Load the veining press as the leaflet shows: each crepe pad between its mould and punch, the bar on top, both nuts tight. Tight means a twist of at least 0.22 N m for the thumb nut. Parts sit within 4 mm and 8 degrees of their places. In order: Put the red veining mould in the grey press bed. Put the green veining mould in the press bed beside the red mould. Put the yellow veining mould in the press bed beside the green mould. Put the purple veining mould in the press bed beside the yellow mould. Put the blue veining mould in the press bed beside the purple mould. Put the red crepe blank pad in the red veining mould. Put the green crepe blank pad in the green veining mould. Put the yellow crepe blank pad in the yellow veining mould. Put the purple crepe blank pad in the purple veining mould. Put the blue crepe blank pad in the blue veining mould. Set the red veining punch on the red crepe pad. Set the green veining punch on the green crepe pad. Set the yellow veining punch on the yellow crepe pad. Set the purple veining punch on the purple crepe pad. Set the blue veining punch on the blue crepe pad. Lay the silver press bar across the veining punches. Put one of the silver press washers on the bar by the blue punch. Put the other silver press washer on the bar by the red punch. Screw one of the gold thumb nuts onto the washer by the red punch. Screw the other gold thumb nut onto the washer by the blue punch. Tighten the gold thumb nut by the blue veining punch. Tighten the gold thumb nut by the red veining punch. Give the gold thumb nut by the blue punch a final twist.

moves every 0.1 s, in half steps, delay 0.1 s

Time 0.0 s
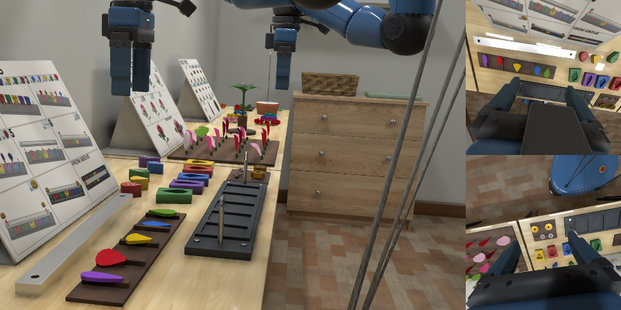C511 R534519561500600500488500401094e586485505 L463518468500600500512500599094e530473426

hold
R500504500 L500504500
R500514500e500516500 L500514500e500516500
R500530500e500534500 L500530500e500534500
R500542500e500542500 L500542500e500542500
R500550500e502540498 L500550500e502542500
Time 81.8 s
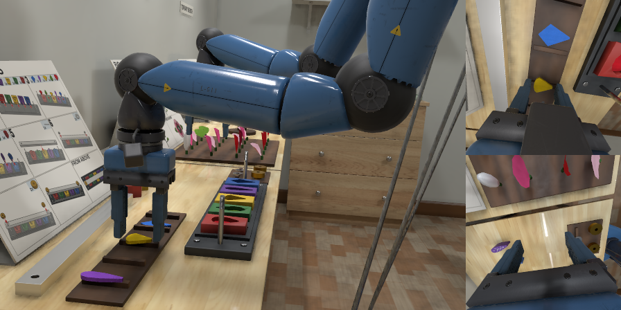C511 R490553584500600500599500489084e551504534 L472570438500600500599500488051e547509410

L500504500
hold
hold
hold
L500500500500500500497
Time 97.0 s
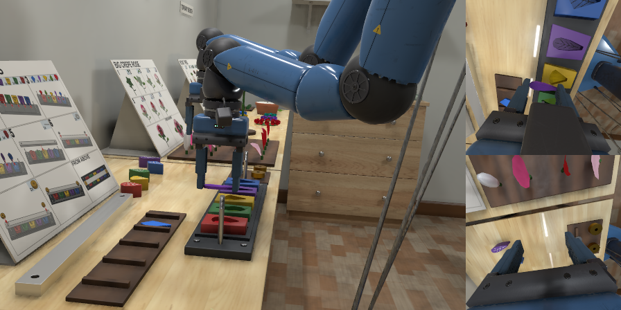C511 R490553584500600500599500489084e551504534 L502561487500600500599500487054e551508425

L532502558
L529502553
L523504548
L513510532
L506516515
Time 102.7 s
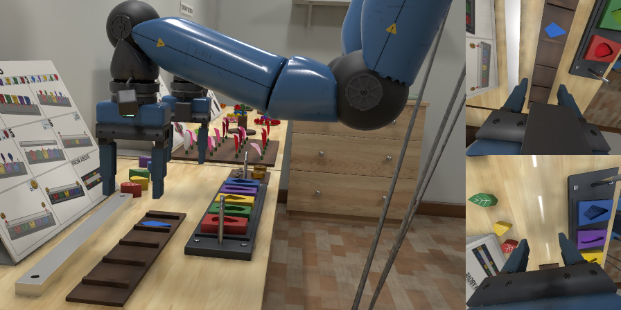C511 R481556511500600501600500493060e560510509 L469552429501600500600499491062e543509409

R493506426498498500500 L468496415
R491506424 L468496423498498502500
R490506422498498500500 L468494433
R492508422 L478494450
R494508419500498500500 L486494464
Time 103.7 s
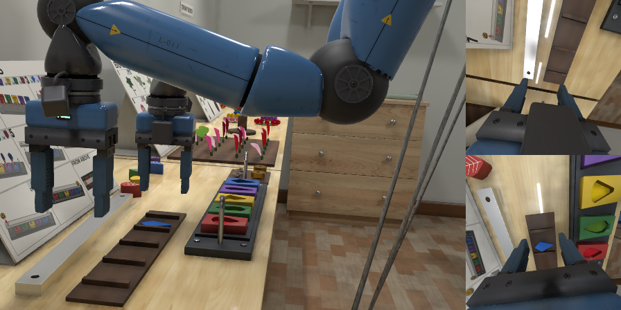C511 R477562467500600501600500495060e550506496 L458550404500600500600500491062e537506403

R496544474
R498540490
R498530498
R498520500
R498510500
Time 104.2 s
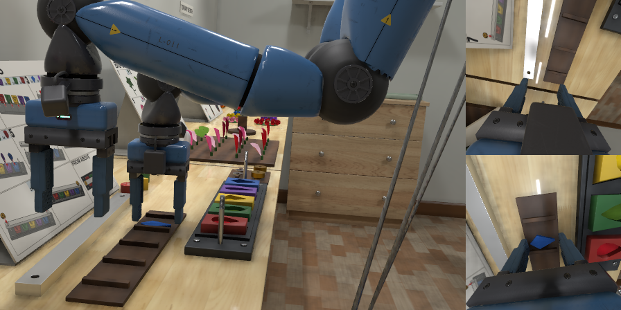C511 R476572461500600500600500495060e548505494 L458550404499600500600500491062e537506403

R500506500
R500504500
hold
R500500500500500500497
hold
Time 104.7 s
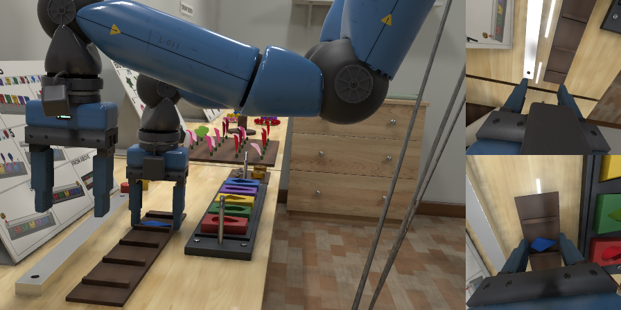C511 R475573461500600500600500495060e548504494 L458550404500600500600500491062e537506403

hold
R500500500500500500497
hold
R502500500500500500497
hold
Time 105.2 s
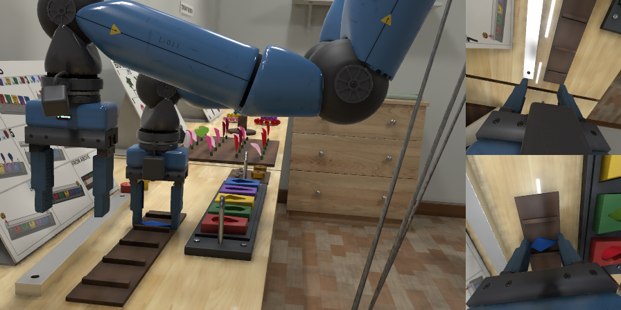C511 R475573461500600500600500495051e548504494 L458550404500600500600500491062e537507403

R500500500500500500497
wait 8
R500494500
R500484500
R500472500
R500462502
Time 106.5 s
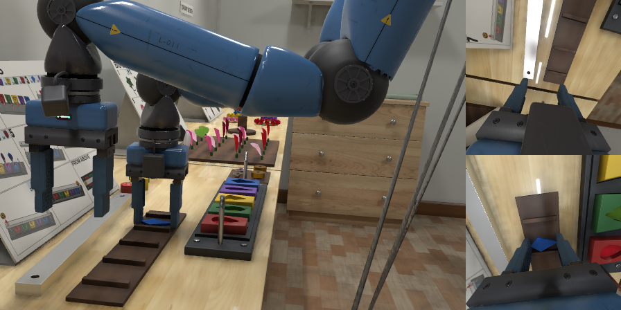C511 R475571461500600500600500495050e548505494 L458550404500600500600500491062e537507403

R508460517
R517462531
R526476541500502500500
R531490546
R532498552500502500500
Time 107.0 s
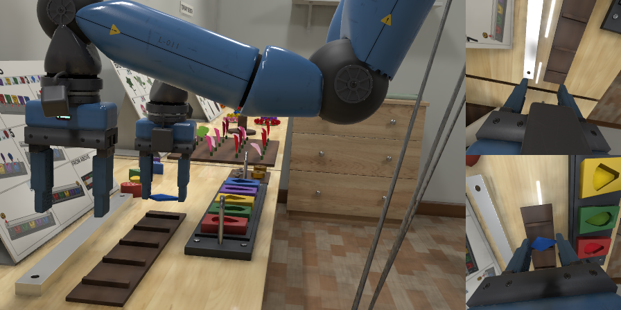C511 R480562469500600500600500494050e555508499 L458550404500600500600500491062e537507403

R533500554500504500500
R536500557
R536498559
R536498559502502498500
R538498557
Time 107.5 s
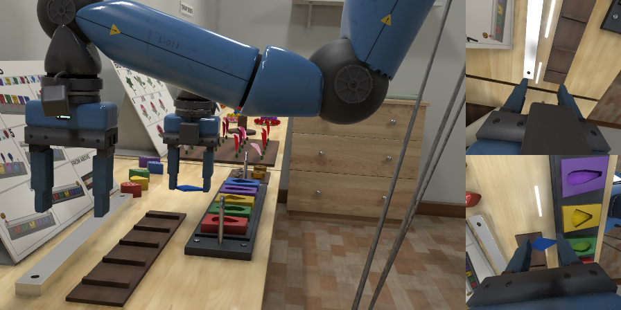C511 R489561484500600500600500492050e567511506 L458550404500600500600500491062e537506403

R535498556500502500500
R533498554500504500500
R533498554
R533498556502502500500
R536500557
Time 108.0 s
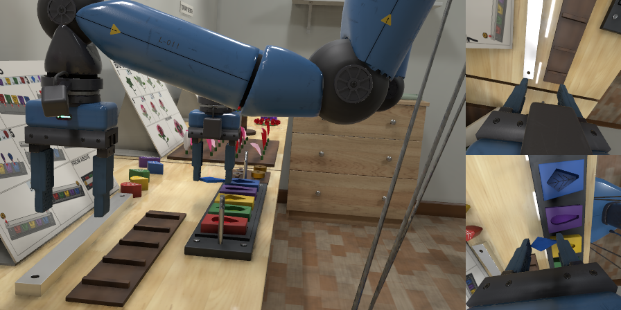C511 R500561501500600500599500489050e579512509 L458550404500600500600500491062e537506403

R538502557500502500500
R535502556
R531500554
R527500547
R525506539
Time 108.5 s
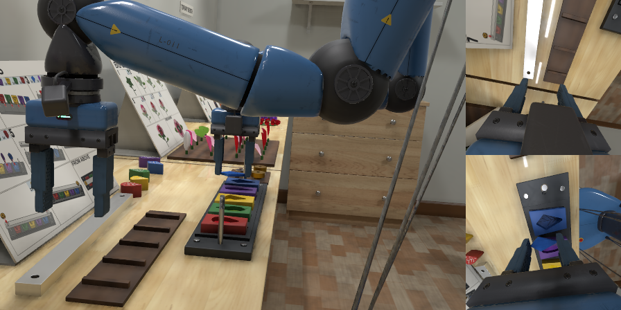C511 R509561515500600499599500488050e588512509 L458550404500600500600500491062e537506403

R518512527
R509516514
R504514507
R502508502
R502506500
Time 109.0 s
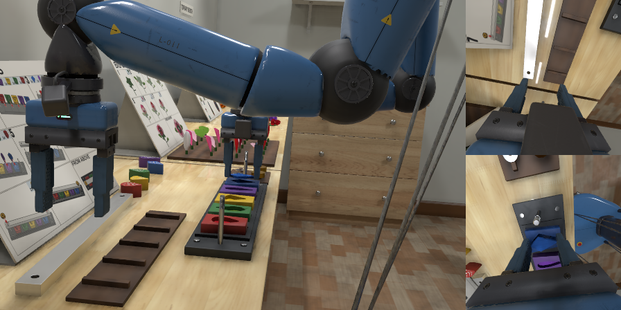C511 R512564521500600499599500488050e591512508 L458550404500600500600500491062e537506403

R500506500
hold
hold
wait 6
R502502500
hold
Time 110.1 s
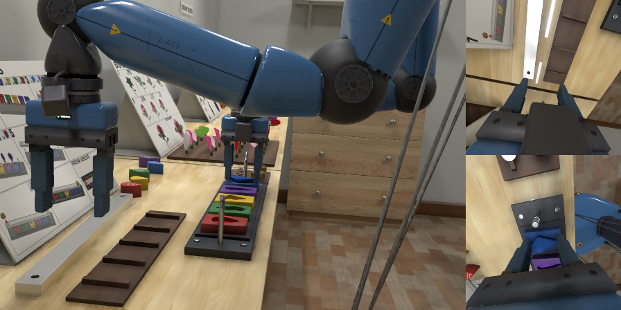C511 R512565521500600500599500488050e591512508 L458550404500600500600500491062e537506403

R502502500
R502504500
hold
hold
hold
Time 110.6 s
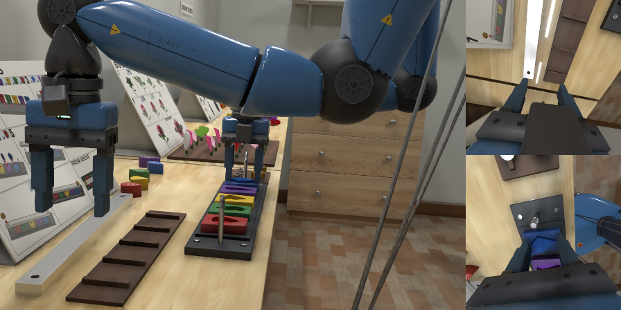C511 R512566521500600500599500488050e591512508 L458550404500600500600500491062e537506403

hold
hold
R500500502500500500508
hold
R500500500
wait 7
R500492500
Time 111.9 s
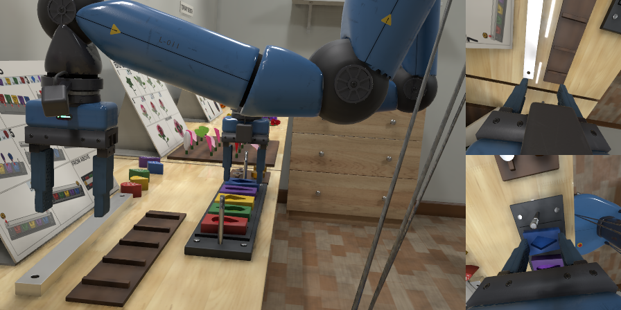C511 R512566521500600500599500488058e591512508 L458550404500600500600500491062e537507403

R498484498
R485476497
R468474493500500500503
R448482489
R434492488500496500497
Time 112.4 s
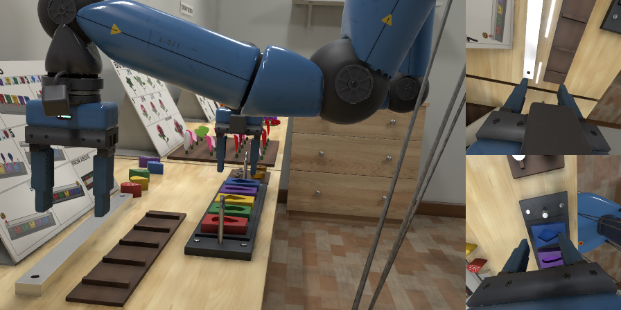C511 R506561519500600500599500488058e584512509 L458550404499600500600501491062e537507403

R425498486
R423502485500496500496
R425500484500496500500
R427498484500496500496
R427498486500496500496
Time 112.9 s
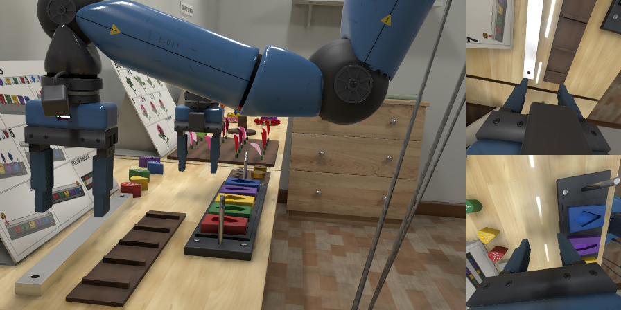C511 R485561515501600500600499493057e563511511 L458550404499600500600500491062e537507403

R427498488500496502496
R430498489498496502500
R432498489498496500500
R429498487
R429502485500498502500
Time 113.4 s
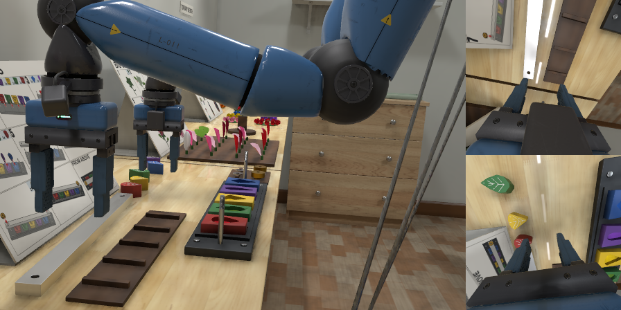C511 R464561512501600500600499496053e544504510 L458550404499600500600500491062e537507403

R444518488500498502497
R461534490
R480536494500500502507
R496528499
R502520502
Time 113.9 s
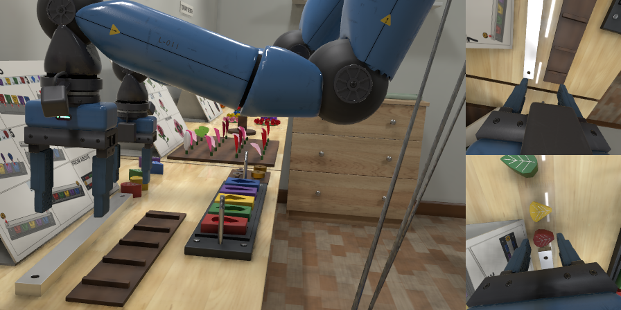C511 R455568510500600500600500497053e534499510 L458550404500600500600500491062e537507403

R502512502
R500508502
R500508502
R500506500
hold
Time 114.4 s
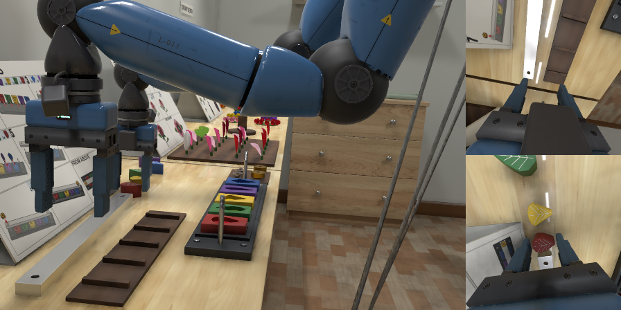C511 R455571510500600500600500497050e534499510 L458550404500600500600500491062e537507403

hold
R500498500500500500496
hold
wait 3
R500500500500500500496
hold
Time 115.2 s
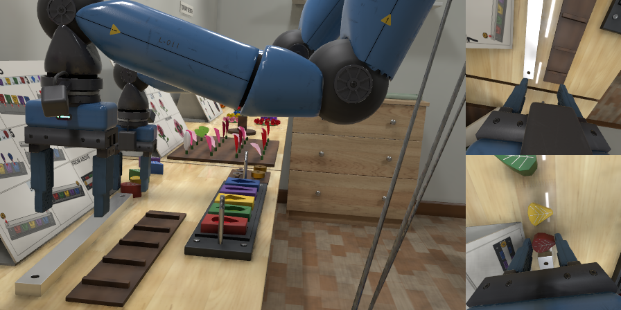C511 R455571510500600500600500497042e534499510 L458550404500600500600500491062e537506403

R500500500500500500496
hold
hold
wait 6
R500492500
R500484502
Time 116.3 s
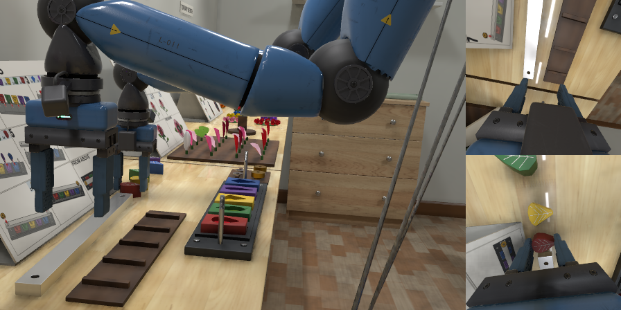C511 R455571510500600500600500497042e534499510 L458550404500600500600500491062e537507403

R500470502
R502458498
R511450487
R521452475500502498500
R534468459
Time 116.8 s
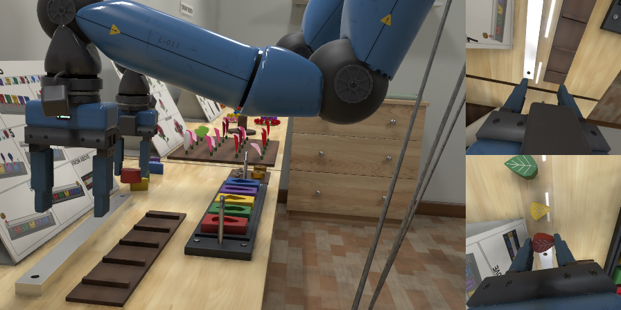C511 R457561508500600500600500497042e537501509 L458550404500600500600500491062e537506403

R546488449500504500500
R551498445
R549500446500502500500
R547500446500504498500
R545498447
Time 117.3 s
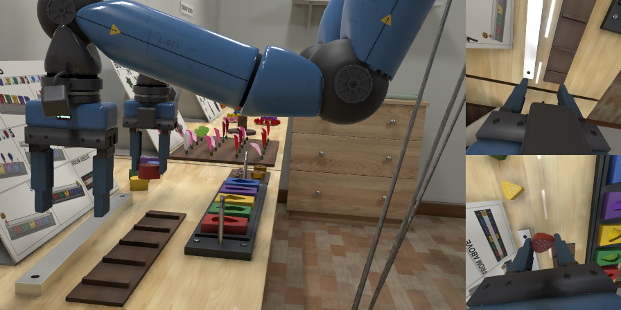C511 R470558492500600500600500493042e549506505 L458550404500600500600500491062e537506403

R545498445500502500500
R545500445500502500500
R547500444498504498500
R547500446
R547500446500502500500
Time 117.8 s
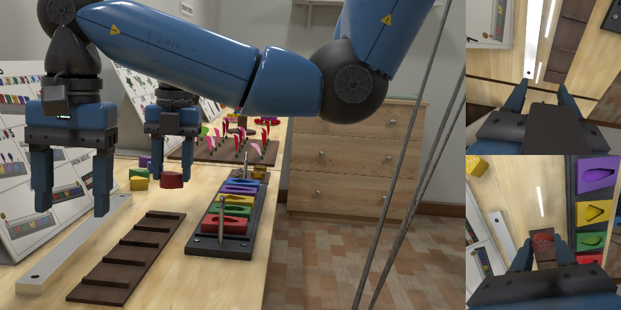C511 R482557478500600500600500490042e558509502 L458550404500600500600500491062e537506403

R549502444500504500500
R547502446
R545500447
R547498446500502500500
R547500446
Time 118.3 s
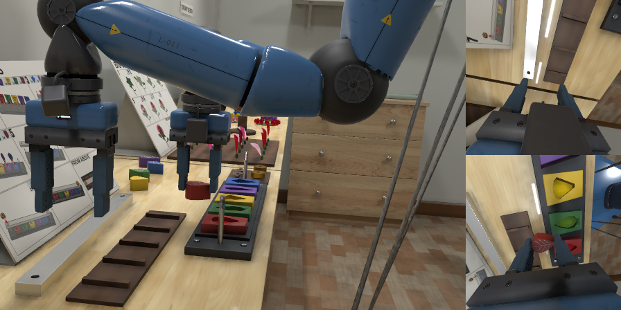C511 R495558463500600500599500488042e565510500 L458550404500600500600500491062e537506403

R543502453
R534506461
R523512476
R512516489
R503514495
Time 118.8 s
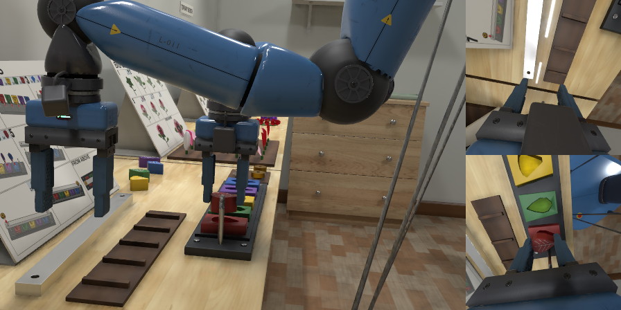C511 R504560453500600501599500488042e568511500 L458550404500600500600500491062e537506403

R500508500
R498504500
R498504500
hold
hold
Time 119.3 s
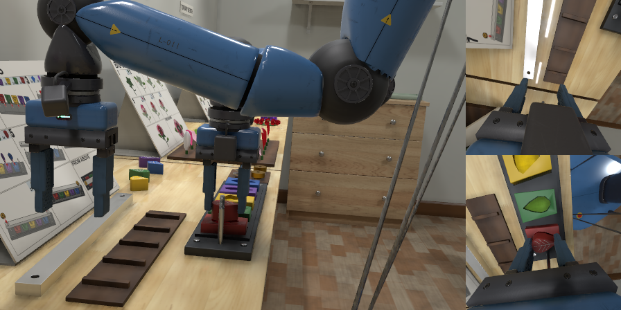C511 R504562453500600500599500488042e568511500 L458550404500600500600500491062e537507403

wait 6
R502500500
hold
R502500502
hold
R500502500
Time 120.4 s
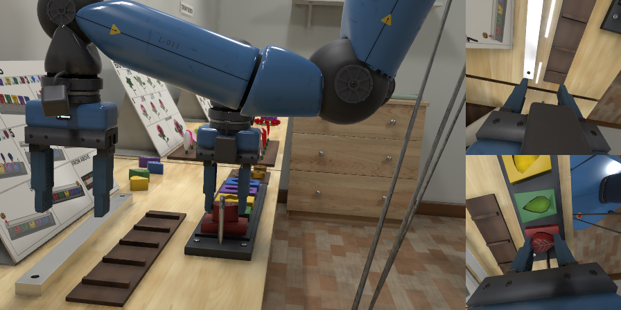C511 R504562453500600500599500488042e568511500 L458550404500600500600500491062e537507403

R500502500
R500502500
R502502502
R502502500
R500502498
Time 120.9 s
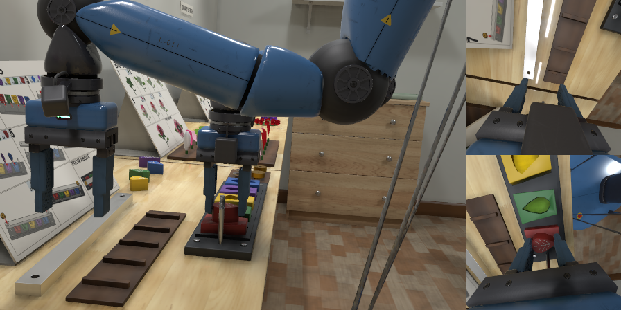C511 R504563453500600500599500488042e569511500 L458550404500600500600500491062e537506403

hold
R500500500
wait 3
R500502500
R500504500
hold
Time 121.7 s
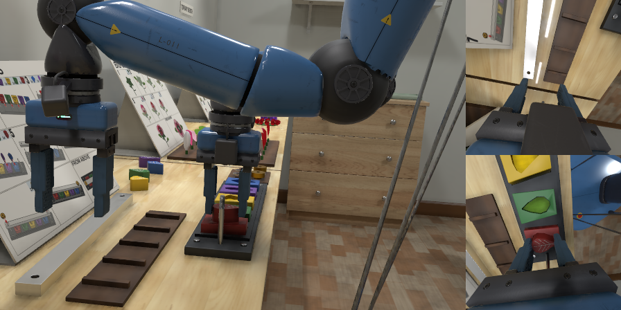C511 R504564453500600500599500488042e568511500 L458550404500600500600500491062e537507403

R500502500
hold
R500502500
hold
hold
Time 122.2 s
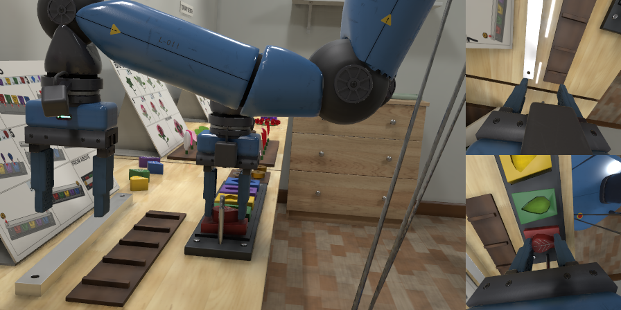C511 R504564453500600500599500488042e568511500 L458550404500600500600500491062e537506403

R500500500500500500515
R500500502500500500509
hold
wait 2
R500498500500500500496
hold
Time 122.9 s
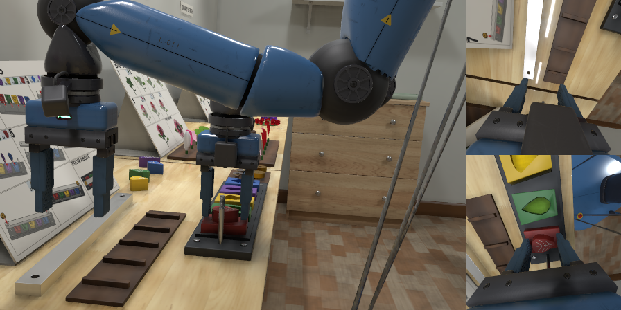C511 R504564453500600500599500488051e569511500 L458550404500600500600500491062e537507403

hold
hold
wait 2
R502492500
R500482500
R492476510500500500503
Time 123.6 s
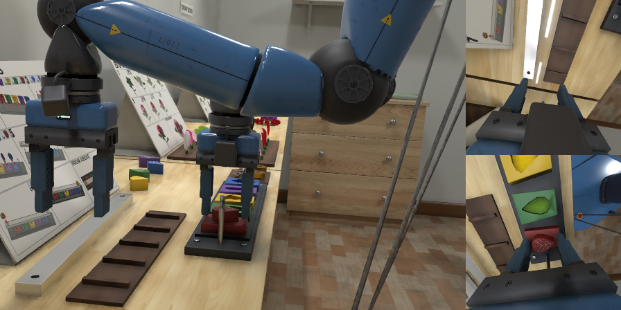C511 R504563453500600500599500488053e568511500 L458550404500600500600500491062e537506403

R483472524
R475480543
R466492559500502500500
R462500568500504500496
R460500569500504500497
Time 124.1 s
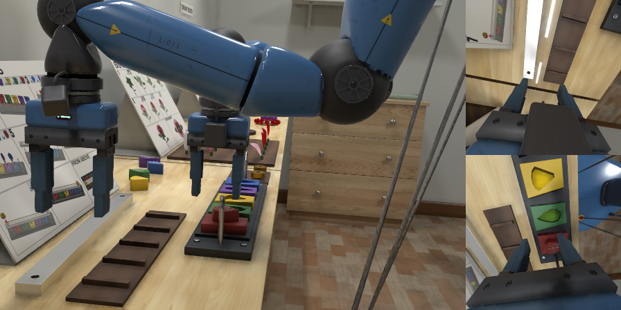C511 R498558464500600500599500487056e567511502 L458550404500600500600500491062e537507403

R462500568500504500500
R464500568500506500500
R465500570
R465498570502504502500
R463500570502506502500
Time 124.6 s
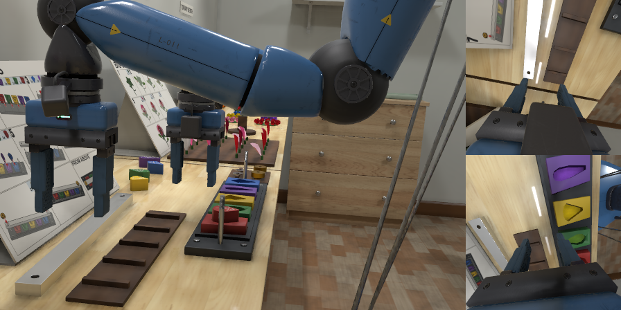C511 R486558485500600499598500482053e563510505 L458550404499600500600500491062e537507403

R462502568
R462504568500504500500
R461504571502506500503
R461502571502506500500
R464502568500504500504
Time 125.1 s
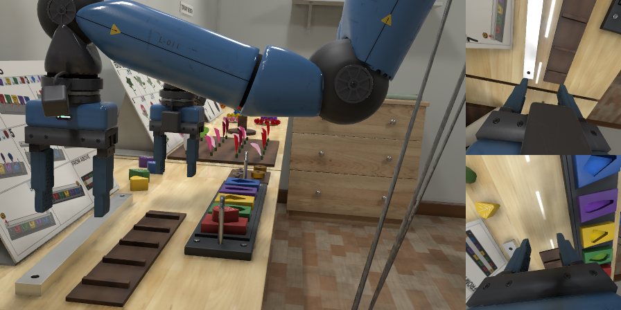C511 R476559505501600500597499477055e555508509 L458550404499600500600500491062e537507403

R464500566500504502500
R463498564502504502500
R463500564502504500500
R463502564500506500500
R462502566
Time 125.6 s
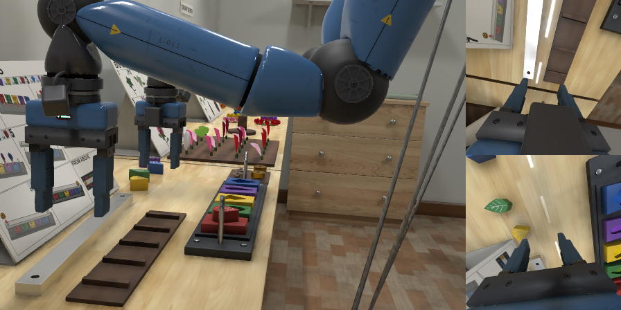C511 R466560521501600500596499474057e544504514 L458550404499600500600501491062e537507403

R460502569500502502500
R460502569
R459506565
R468520550
R481532533
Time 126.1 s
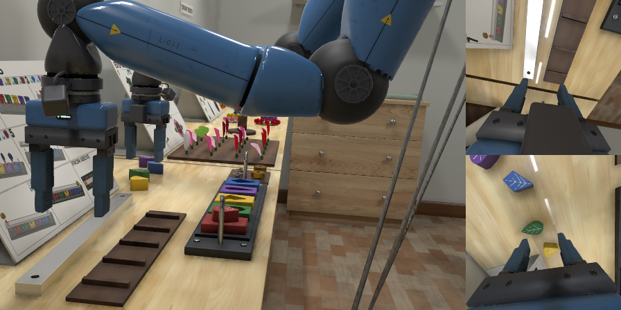C511 R455563541500600499596500472057e532497522 L458550404499600500600500491062e537506403

R489534515
R494530501
R500520498
R502512498
R502510498
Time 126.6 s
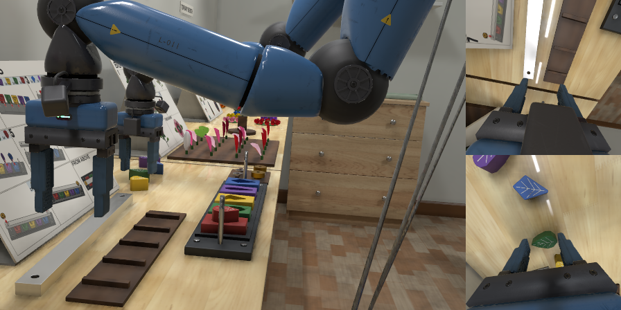C511 R453570543500600500596500472057e529495523 L458550404500600500600500491062e537507403

R500508500
R500504500
hold
R502500500500500500496
hold
